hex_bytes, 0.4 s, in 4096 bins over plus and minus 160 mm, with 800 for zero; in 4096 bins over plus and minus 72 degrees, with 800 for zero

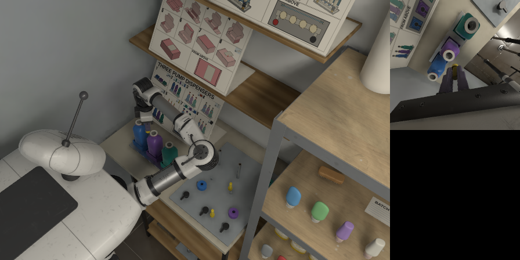R -208 1183 980, -3 100 -2, 15 -2 -99, 11. Base. Camera 1423, 0 78 63, 100 1 0

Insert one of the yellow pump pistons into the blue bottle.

66F46384D80482F810FFF800800800
